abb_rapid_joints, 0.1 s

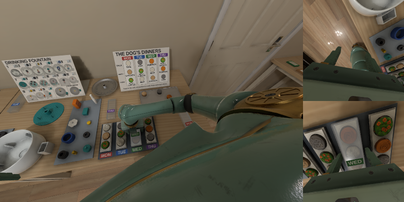R joints 39 24 -73 105 80 -114 132, 330 -75 43, 0 0 -100, -39 -92 0, 69. L joints 103 81 -125 112 -120 79 -147, 350 433 160, 1 0 -100, 40 -92 0, 74. Torso joints 458. Base. Camera 93 -39 637, 50 -32 -80, -54 -84 0
T_ROB_R: MoveAbsJ [39.4,24.0,-72.9,104.8,79.6,-114.1,132.2], vmax, fine, tool0;
T_ROB_R: g_MoveTo 69.3;
T_ROB_L: MoveAbsJ [103.1,81.1,-124.8,111.7,-120.5,78.5,-146.7], vmax, fine, tool0;
T_ROB_L: g_MoveTo 73.8;
Set_torso [458.3];
Set_base [0.0,0.0,0.0];

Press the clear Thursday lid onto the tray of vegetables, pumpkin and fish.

T_ROB_R: MoveAbsJ [41.6,25.0,-72.3,106.9,83.6,-116.7,133.4], vmax, fine, tool0;
T_ROB_R: g_MoveTo 74.3;
T_ROB_L: MoveAbsJ [101.9,79.3,-124.0,108.8,-121.0,74.8,-147.5], vmax, fine, tool0;
T_ROB_L: g_MoveTo 75.5;
